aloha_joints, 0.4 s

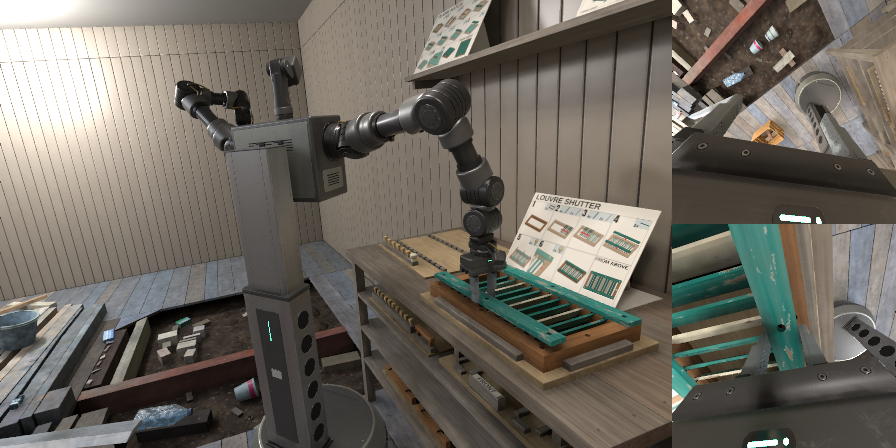R joints 63 121 -132 104 -25 1 17, -22 -666 92, -1 0 -100, -77 64 1, 39. L joints 2 129 7 122 -73 37 130, 336 492 468, 0 0 -100, 0 -100 0, 110. Torso joints 883. Base. Camera -1005 -881 560, 80 54 -24, 54 -84 -11
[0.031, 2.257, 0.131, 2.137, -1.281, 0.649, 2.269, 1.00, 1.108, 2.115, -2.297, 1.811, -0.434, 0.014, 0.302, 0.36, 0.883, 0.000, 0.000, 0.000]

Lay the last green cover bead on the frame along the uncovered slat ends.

[0.029, 2.257, 0.131, 2.136, -1.280, 0.649, 2.269, 1.00, 1.151, 2.114, -2.386, 1.816, -0.387, -0.016, 0.286, 0.00, 0.883, 0.000, 0.000, 0.000]
